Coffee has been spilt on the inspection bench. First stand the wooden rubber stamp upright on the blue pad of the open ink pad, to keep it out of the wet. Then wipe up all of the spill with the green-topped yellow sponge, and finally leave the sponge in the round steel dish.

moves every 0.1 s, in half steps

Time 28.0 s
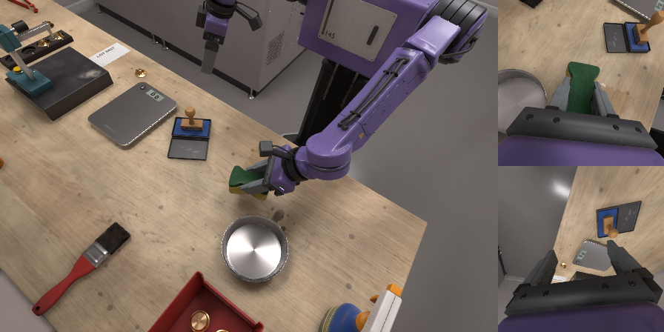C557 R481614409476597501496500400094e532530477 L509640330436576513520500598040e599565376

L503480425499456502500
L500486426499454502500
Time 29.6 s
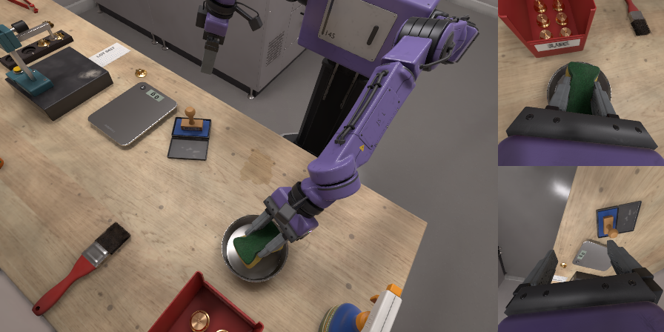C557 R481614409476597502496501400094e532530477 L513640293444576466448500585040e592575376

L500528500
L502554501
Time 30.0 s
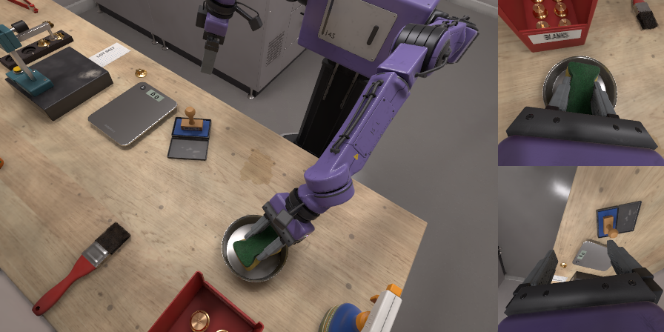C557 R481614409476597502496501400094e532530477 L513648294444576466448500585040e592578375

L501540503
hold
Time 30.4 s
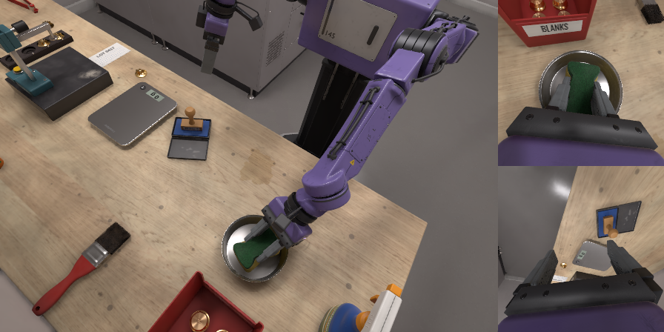C557 R481614409476597501496500400094e532530477 L513651294444575466448500585040e592580374

hold
hold
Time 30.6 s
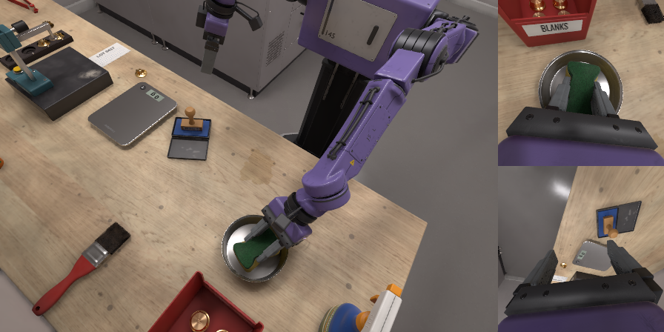C557 R481614409476597501496500400094e532530477 L513652294444575466448500585041e592580374

L500500500500500500540
L498500499500500500540
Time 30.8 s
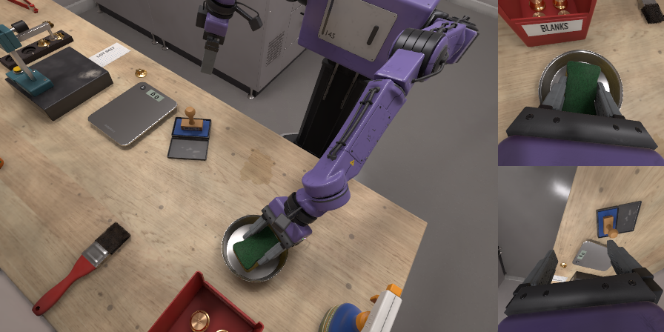C557 R481614409476597502496501400094e532530477 L513652294444575466448500585068e592580374

L498500499500500500533
hold
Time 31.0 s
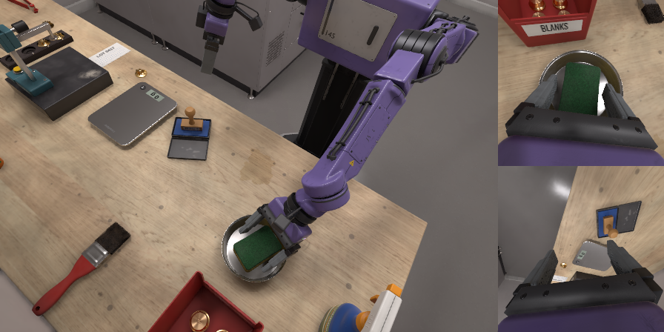C557 R481614409476597502496501400094e532530477 L513652294444575466448500585086e592580374

L500500500
hold
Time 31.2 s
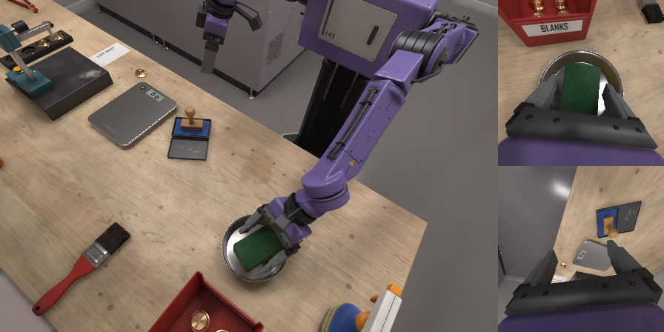C557 R481614409476597502496501400094e532530477 L513652294444576466448500585086e592580374

L500486500
L498462499
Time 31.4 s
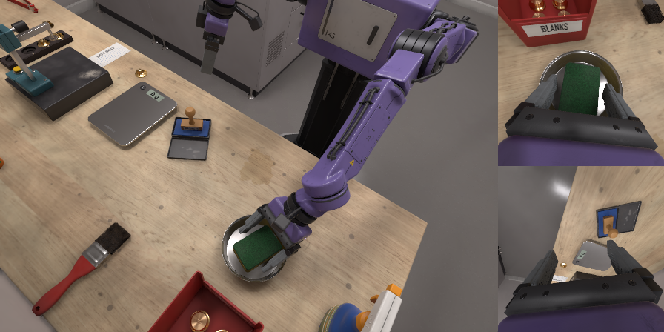C557 R481614409476597502496501400094e532530477 L513651294444575466448500585086e592580374

L500434500
L504412505e500454523
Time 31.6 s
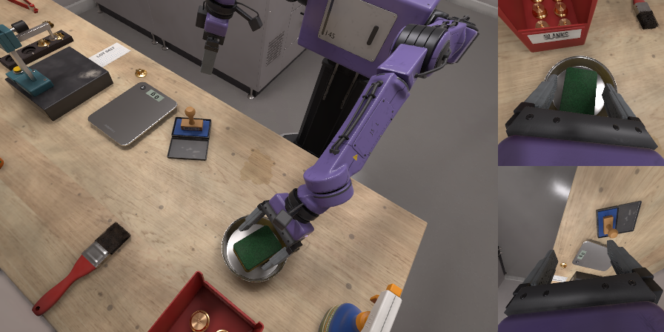C557 R481614409476597502496501400094e532530477 L513645294444575466448500585086e592578375

L515402514500500500508
L528404526
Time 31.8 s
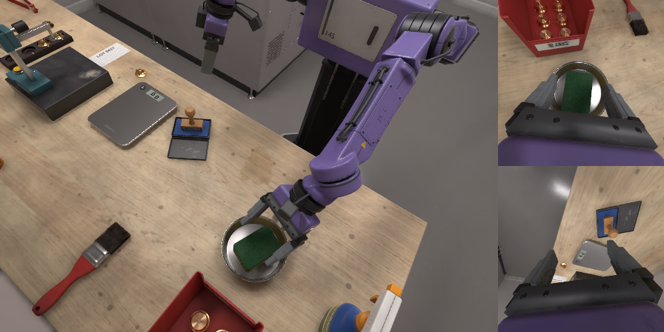C557 R481614409476597502496501400094e532530477 L514637295444575466448500585094e592573378

L538416534
L540434538
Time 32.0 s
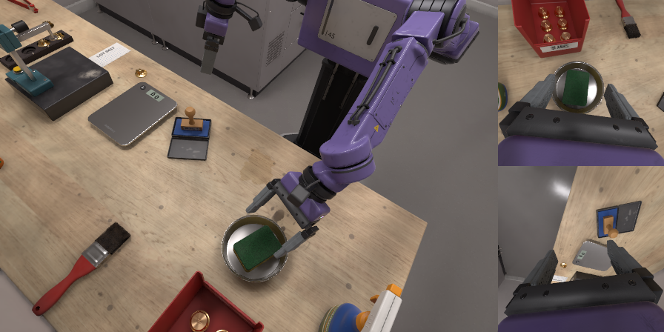C557 R481614409476597502496501400094e532530477 L516631297444575466448500585094e594565381

L533456531
L519478519
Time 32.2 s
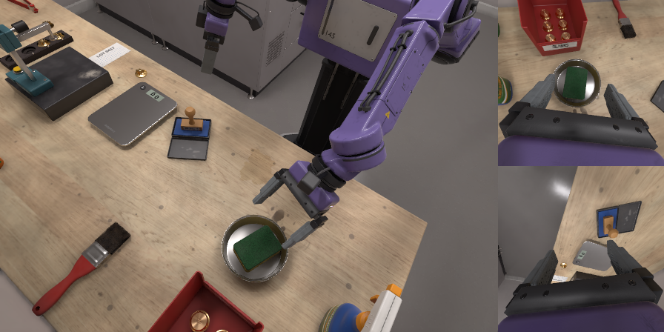C557 R481614409476597502496501400094e532530477 L520626300444575465448500585094e596559385

hold
hold
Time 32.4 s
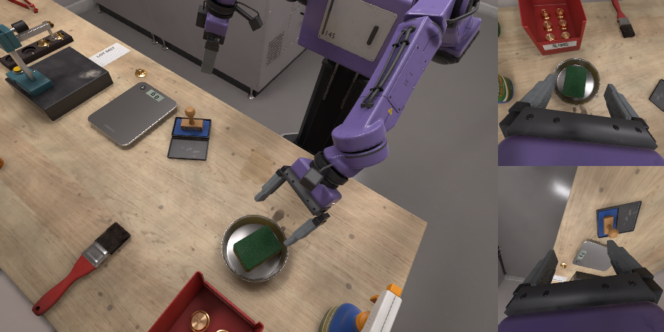C557 R481614409476597502496501400094e532530477 L520625301444575466448500585094e596558386

hold
hold
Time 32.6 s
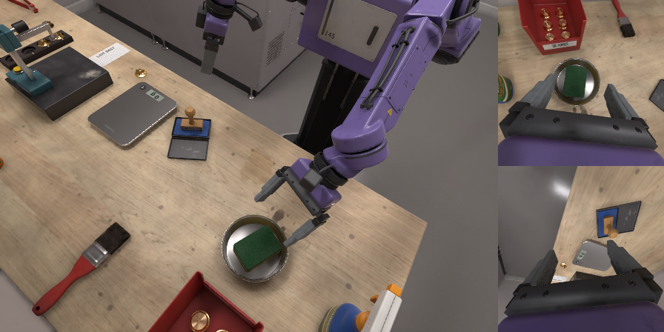C557 R481614409476597502496501400094e532530477 L520626301444575466448500585094e596558385

hold
hold
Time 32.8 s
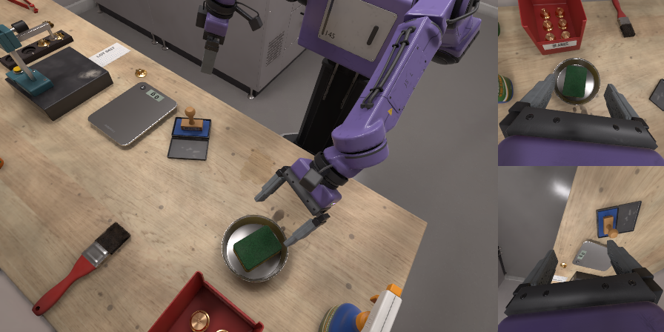C557 R481614409476597502496501400094e532530477 L520626301444575466448500585094e596558385

hold
hold
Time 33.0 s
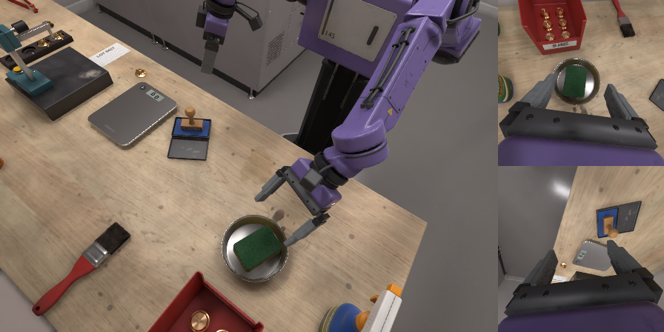C557 R481614409476597502496501400094e532530477 L520626301444575466448500585094e596558385

hold
hold
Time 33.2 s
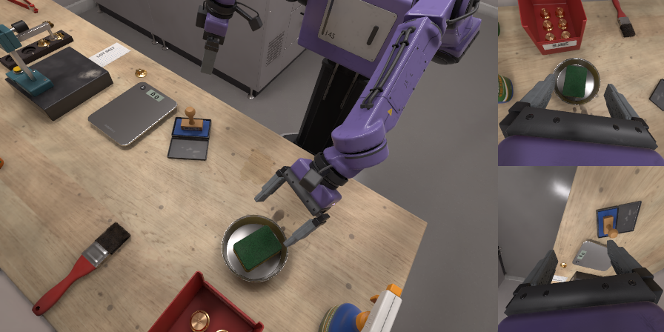C557 R481614409476597502496501400094e532530477 L520626301444575466448500585094e596558385

hold
hold
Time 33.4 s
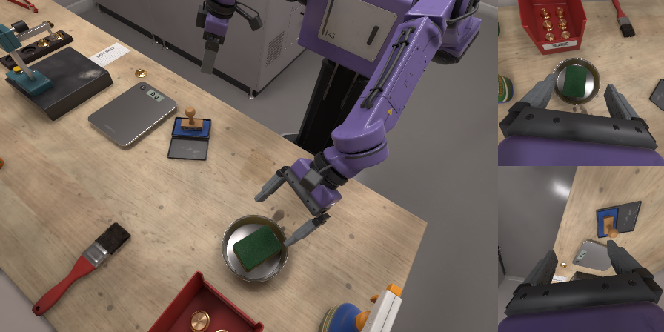C557 R481614409476597502496501400094e532530477 L520626301444575466448500585094e596558385

hold
hold
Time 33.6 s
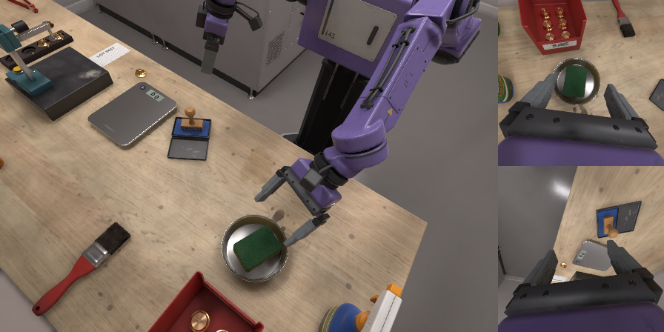C557 R481614409476597502496501400094e532530477 L520626301444575466448500585094e596558385

hold
hold
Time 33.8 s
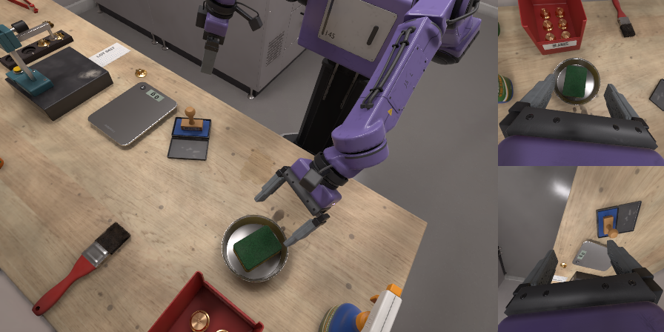C557 R481614409476597502496501400094e532530477 L520626301444575466448500585094e596558385

done
